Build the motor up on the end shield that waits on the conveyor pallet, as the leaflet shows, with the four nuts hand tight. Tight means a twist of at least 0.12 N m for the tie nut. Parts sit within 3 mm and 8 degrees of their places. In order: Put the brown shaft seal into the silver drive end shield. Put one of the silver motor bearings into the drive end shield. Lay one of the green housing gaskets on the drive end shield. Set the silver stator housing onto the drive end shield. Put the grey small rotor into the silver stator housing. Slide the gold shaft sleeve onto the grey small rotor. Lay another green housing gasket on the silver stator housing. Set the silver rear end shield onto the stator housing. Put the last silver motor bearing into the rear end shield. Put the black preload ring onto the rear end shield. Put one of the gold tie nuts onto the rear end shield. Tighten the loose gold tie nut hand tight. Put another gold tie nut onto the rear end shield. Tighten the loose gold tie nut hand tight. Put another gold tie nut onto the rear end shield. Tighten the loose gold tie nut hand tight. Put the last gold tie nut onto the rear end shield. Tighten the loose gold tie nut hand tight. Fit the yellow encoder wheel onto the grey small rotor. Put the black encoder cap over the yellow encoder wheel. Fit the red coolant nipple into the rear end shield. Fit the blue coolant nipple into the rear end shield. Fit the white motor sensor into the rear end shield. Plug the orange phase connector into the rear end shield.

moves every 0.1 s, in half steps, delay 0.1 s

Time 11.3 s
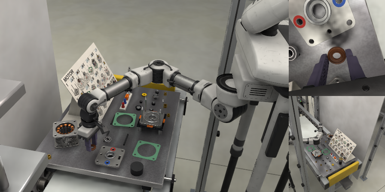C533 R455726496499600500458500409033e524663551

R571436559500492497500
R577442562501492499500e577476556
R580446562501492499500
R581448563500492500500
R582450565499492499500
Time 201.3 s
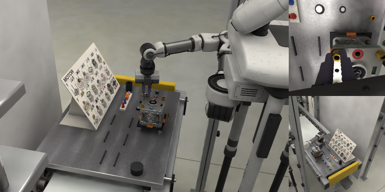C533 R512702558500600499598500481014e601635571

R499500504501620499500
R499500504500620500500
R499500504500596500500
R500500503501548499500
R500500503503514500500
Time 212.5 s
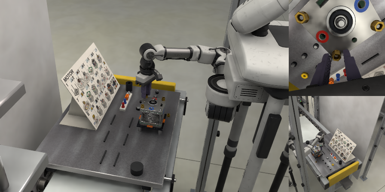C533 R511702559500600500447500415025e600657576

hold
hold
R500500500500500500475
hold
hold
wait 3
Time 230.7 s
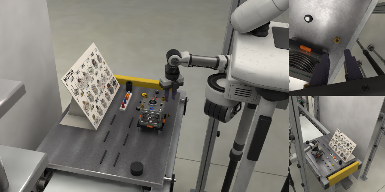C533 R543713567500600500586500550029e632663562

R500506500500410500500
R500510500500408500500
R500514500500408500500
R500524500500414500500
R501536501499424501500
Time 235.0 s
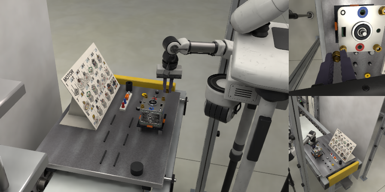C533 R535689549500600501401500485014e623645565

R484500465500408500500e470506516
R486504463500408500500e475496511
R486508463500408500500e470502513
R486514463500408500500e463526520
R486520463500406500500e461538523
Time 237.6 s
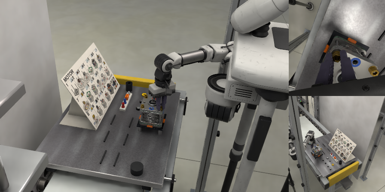C533 R528702534500600501407501463014e610647571

R501502501500616500500
R501502501500616500500
R501502501500616500500
R500502503500616500500e499484493
R500502503500616500500e500494497
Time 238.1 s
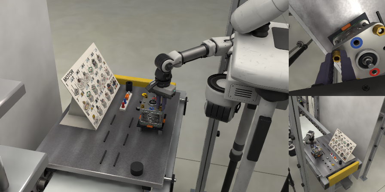C533 R528702534500600500429500570014e612634567

R500502503500616500500e497510503
R500502503501616499500e499498501
R500502503500616500500e500500500
R500502503500616500500e501496499
R500502503501616499500e497504503
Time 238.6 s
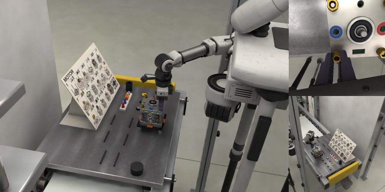C533 R529702534500600500515500599014e612634567

R500502503501616499500e499502501
R500502503500616500500e500494497
R500502503500618500500e499498499
R500502503501618499500e499498501
R500502503500616500500e500510503
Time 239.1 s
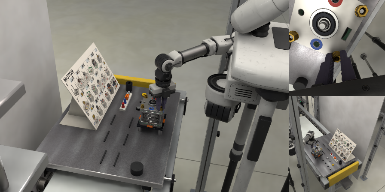C533 R529702534500600500593500536014e612634567

R500502503500616500500
R501502501501616499500e499466487
R501502501501608499500e499472490
R501502501500570500500
hold
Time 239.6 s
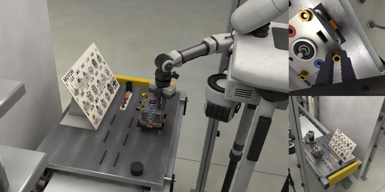C533 R528702534500600500579500439014e612630565

hold
hold
R501502501501500499515
R501502501501500499511
hold
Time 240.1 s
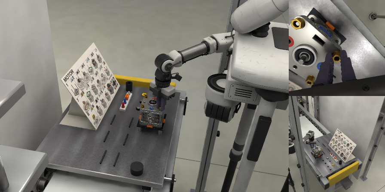C533 R528702534500600500571500429014e612629565

R501502501500498500500
hold
hold
R500500500500474500500
R500500500500428500500e496540516
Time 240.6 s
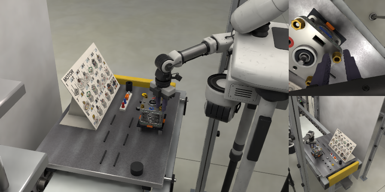C533 R529703534500600500575500434025e612630565

R500500500500392500500
R500500500500380500500
R500500500501380499500
R500500500501380499500
R500500500500378500500
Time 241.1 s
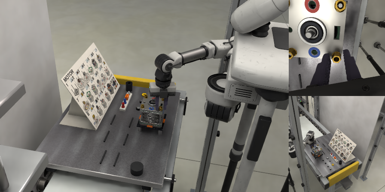C533 R529703534500600500595500531025e611643570

R499500501500378500500e494552514
R499500501500380500500
R500500500500380500500
R500500500500380500500
R500500500500380500500
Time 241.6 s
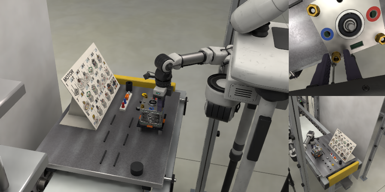C533 R529702534500600500516500599025e610655573

R500500500500378500500e494506500
R499500499500378500500
R500500500501380499500e497492500
R500500500500380500500e501494499
R500500500500380500500
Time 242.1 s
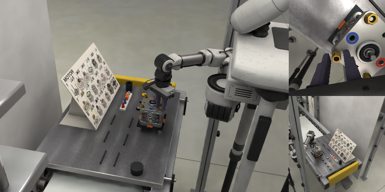C533 R528702534500600501420500560025e609656573

R500500500500380500500e500502500
R500500500500378500500e501494499
R500500500500378500500
R500500500500380500500e501496499
R500498500501380499500
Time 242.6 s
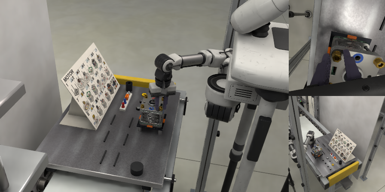C533 R528702534499600500406500466025e609657573

R503498500501380499500e501490499
R501500499499378499500e501492499
R500500500500404500500
R500500500500452500500
R500500500
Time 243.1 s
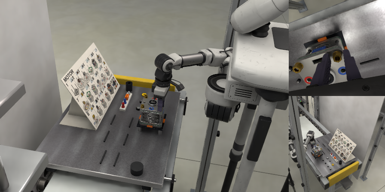C533 R528702534500600500475500403025e609657573

hold
R500500500500500500500
hold
hold
R500500500500500500475
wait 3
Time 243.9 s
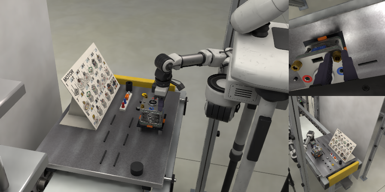C533 R528702534500600500475500403015e609657573

hold
hold
R501500501500526500500
R501500501500574500500
R501500501500608500500
R501500501500620500500
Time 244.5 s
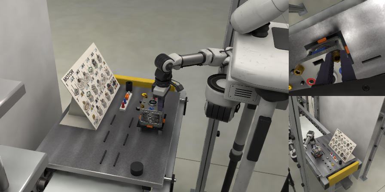C533 R528702534500600500454500411014e609655573

R501500501500622500500e510448487
R501500501500622500500
R501500501500622500500
R501500501500622500500
R501500501500622500500
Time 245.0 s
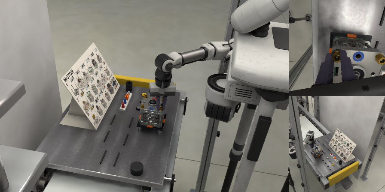C533 R528702534500600500401500510014e612640569

R500500503500622500500
R500500503500624500500e501480493
R501498501501624499500e499486496
R501498501500622500500e497504500
R501500501500622500500e501496499
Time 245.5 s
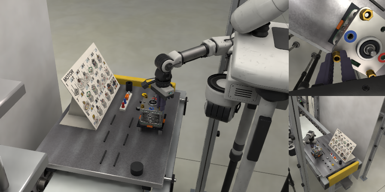C533 R528702534500600500464500593014e612635567

R501500501500622500500e500506503
R501500501500620500500
R501500501500620500500e499500499
R503500500500622500500e500496497
R503500500500622500500e499508501
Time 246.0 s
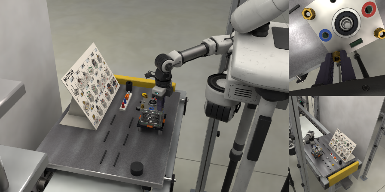C533 R529702534500600500566500575014e612634567

R503500500500622500500e500494497
R501500501500620500500e500508503
R501500501500620500500e499496499
R501500501500622500500e501484493
R501500501500622500500e501490496
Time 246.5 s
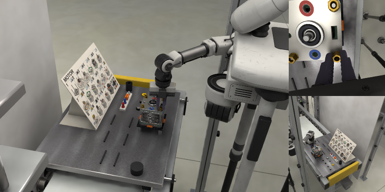C533 R529702534500600500597500476014e612633567

R501500501500596500500
R501500501500548500500
R501500501500514500500
hold
hold
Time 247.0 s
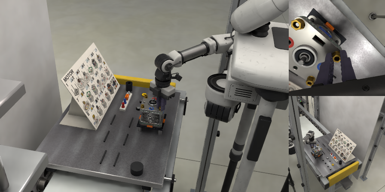C533 R528702534500600500570500429014e612631566

R501500501500498500515
R501500501500498500511
hold
R500500500
hold
hold
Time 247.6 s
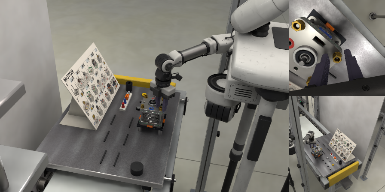C533 R529702534500600500570500429025e612631566

R500500500500474500500e499518507
R500500500500428500500
R500500500500392500500
R499500499500380500500
R499500499500380500500e492552517
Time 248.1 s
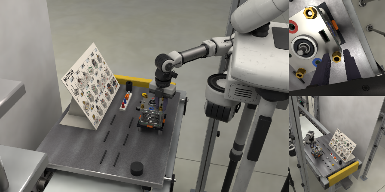C533 R529702534500600500594500466025e612637568

R500500500500380500500
R499500501500380500500
R499500501500378500500
R500502500500378500500
R501502501500380500500
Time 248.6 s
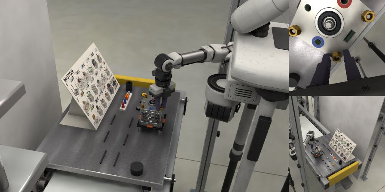C533 R529702534500600500566500575025e610652572

R500500500500380500500
R500500500500380500500e496508501
R500500500500380500500
R500500500500380500500e497514503
R499500499500378500500e501498501
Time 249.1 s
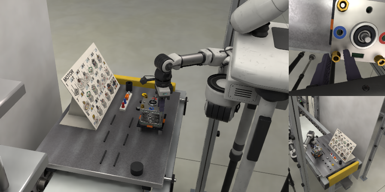C533 R529702534500600500464500593025e609657573

R500500500500378500500
R500500500500380500500e499494499
R500500500500380500500e501492499
R501500501500380500500
R500500500500378500500e504492499
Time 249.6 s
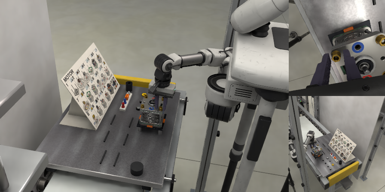C533 R528702534500600501402500522025e609656573

R500500500500378500500
R501500499500380500500e501508501
R500500500500380500500e499498499
R501500501501380499500e500494500
R500500500501404499500
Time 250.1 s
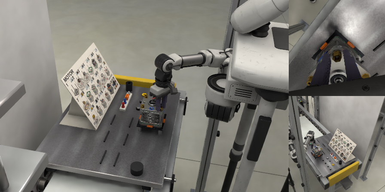C533 R528702534500600500435500424025e609657573

R499500499500450500500
hold
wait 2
R500500500500500500475
hold
hold
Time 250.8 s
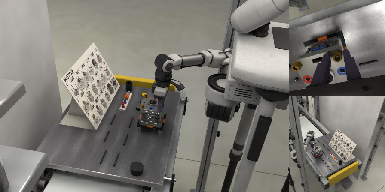C533 R528702534500600501474501403025e608658573

hold
hold
hold
R500500503500528500500
R500500503500574500500
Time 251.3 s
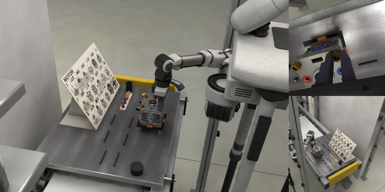C533 R528702534500600500472500404014e609657573

R500500503500608500500
R500500503500620500500
R500500503500622500500
R501500501500622500500
R501500501500622500500e508448486
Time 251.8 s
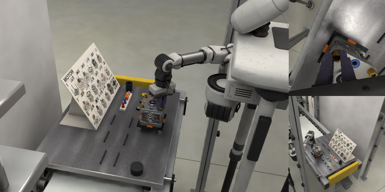C533 R528702534500600500405500468014e611648571

R501500501500622500500
R501500501500622500500
R500500500500622500500
R499500501501622499500
R499500501501622499500e499482496
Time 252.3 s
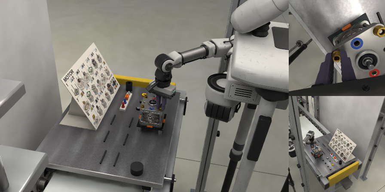C533 R528702534500600500428500570014e612634567

R499500501500622500500
R499500501500622500500e501504501
R499500501501620501500e501496499
R499500501501620501500e500508503
R500500500500622500500e500494497
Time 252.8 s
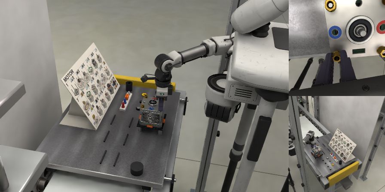C533 R529703534500600500529500596014e612634567

R500500500500622500500e499506501
R500500500500620500500e499496499
R501500501500620500500e499506501
R501500501500620500500e500496497
R501500501500620500500e501508501
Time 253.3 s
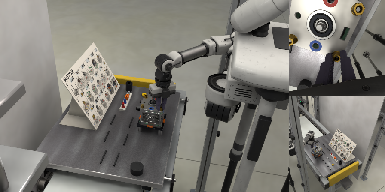C533 R529703534500600500598500519014e612634567

R500500500500622500500e499494499
R499500501500622500500
R499500501500594500500
R500500503500548500500
hold
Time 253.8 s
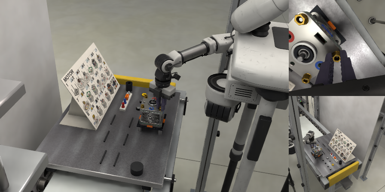C533 R528703534500600500574500433014e612630566

hold
R499500501500500500514
R499500501500500500511
hold
hold
hold
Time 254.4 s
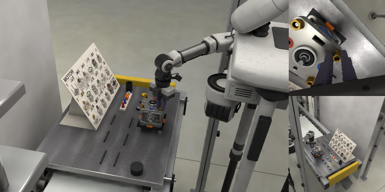C533 R528703534500600500570500428024e612629565

hold
R500500500500492500500
R500500500500450500500e499526510
R500500500500406500500
R501500501500384500500
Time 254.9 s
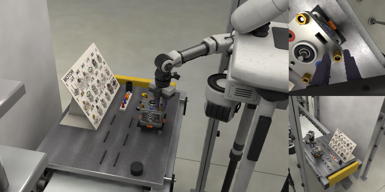C533 R528703534500600500590500456025e612634567

R501500501501380499500
R500500500501380499500e494552520
R500500500500380500500
R500502500500380500500
R500500500500378500500
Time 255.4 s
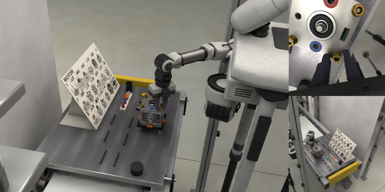C533 R529703534500600500581500559025e611646571

R500500497500378500500
R500500500500380500500
R500500500500380500500
R500500500500380500500
R501500499500380500500e497504500
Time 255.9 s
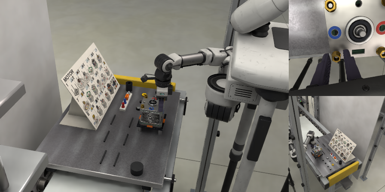C533 R529703534500600500485500599025e609657573

R501500499500378500500
R500500500500378500500e500500500
R500500500500380500500e499496499
R501500501501380499500
R500500500500380500500e501492499
